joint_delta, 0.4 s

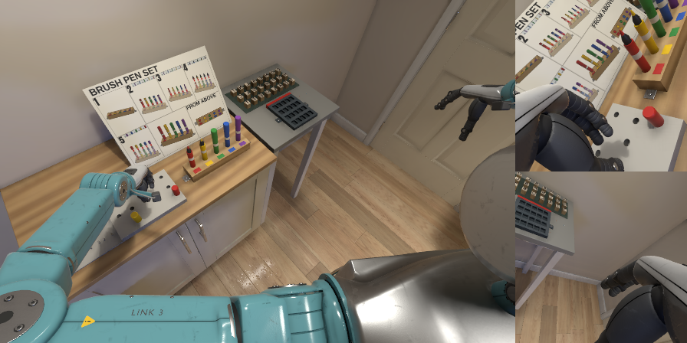R joints 69 49 -26 116 59 -110 39, 484 -297 302, 0 0 -100, 100 0 0, 96, tips 15 -12 123, 21 106 124, 4 106 125. L joints 14 104 -34 99 94 -26 11, 430 553 110, 0 0 -100, -100 -8 0, 27, tips 15 -26 124, 24 -68 126, 6 -68 125. Torso joints 341. Base. Camera 52 309 742, 56 -11 -82, -10 -99 6

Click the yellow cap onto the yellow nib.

R500500500499500500499500 L623518290451729565232499t499499500i500500500m500500500 B500500500
